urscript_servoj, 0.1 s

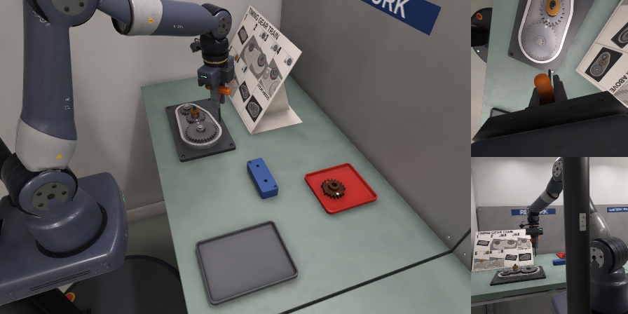R joints -24 32 76 0 72 -107, 498 193 163, 0 -1 -100, 75 66 0, 17. Torso joints 491. Base. Camera 309 -533 664, 22 68 -69, 95 -33 -2
servoj([-0.4160, 0.5625, 1.3266, -0.0036, 1.2550, -1.8714])
rq_move(215)
set_torso([0.491])
set_base([0.000, 0.000, 0.0000])

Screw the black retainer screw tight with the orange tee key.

servoj([-0.4768, 0.5651, 1.3184, 0.0007, 1.2608, -1.9520])
rq_move(254)
set_base([0.000, 0.000, 0.0004])
